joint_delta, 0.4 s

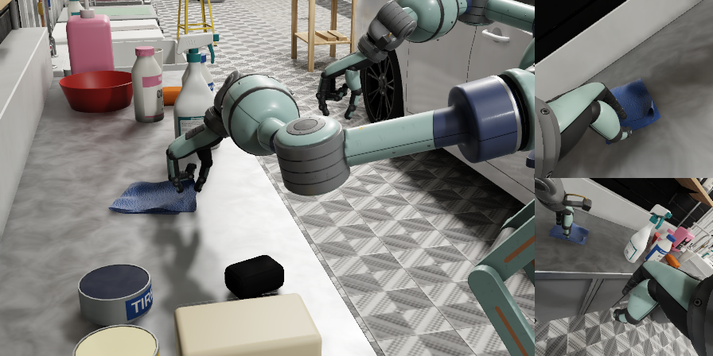R joints 99 35 -93 117 -119 75 -99, 528 -45 1025, 0 9 -100, 99 15 1, 19, tips 15 23 124, 15 71 125, 7 43 74, -10 40 66. L joints 74 38 -74 84 39 -84 85, 687 261 929, 7 -6 -100, -78 -63 -1, 8, tips 15 -32 124, 15 -65 126, 6 -44 73, -10 -40 66. Torso joints 393. Camera -75 1180 1419, 50 -78 -37, -85 -53 -1

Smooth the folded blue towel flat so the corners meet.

R488477509469506479500517t500487500i500513500m500499499r500500500 L515537513515545553376514t500513501i501491499m500500501r500500500
